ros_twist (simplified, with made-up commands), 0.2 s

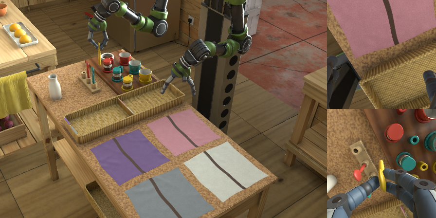R 521 -217 219, 0 -1 -100, -93 36 -1, 3, tips 0 -10 144, 12 10 146, -12 10 146. L 338 222 126, 5 -1 -100, 86 -51 5, 126, tips 0 75 145, 12 -74 147, -12 -74 147. Base. Camera 1288 1381 1183, -47 -63 -61, -82 58 3

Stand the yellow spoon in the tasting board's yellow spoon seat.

right_twist: {linear: {x: -0.104, y: 0.097, z: 0.003}, angular: {x: 0.00, y: -0.01, z: 0.02}}
right_gripper: {position: 0.000}
right_thumb: {thumb_x: 0.000, thumb_y: 0.000, thumb_z: 0.000}
right_index: {index_x: 0.000, index_y: 0.000, index_z: 0.000}
right_middle: {middle_x: 0.000, middle_y: -0.006, middle_z: -0.002}
left_twist: {linear: {x: 0.000, y: 0.000, z: 0.000}, angular: {x: 0.00, y: 0.00, z: 0.00}}
left_gripper: {position: 0.126}
left_thumb: {thumb_x: 0.000, thumb_y: 0.000, thumb_z: 0.000}
left_index: {index_x: 0.000, index_y: 0.000, index_z: 0.000}
left_middle: {middle_x: 0.000, middle_y: 0.000, middle_z: 0.000}
cmd_vel: {linear: {x: 0.000, y: 0.000}, angular: {z: 0.00}}
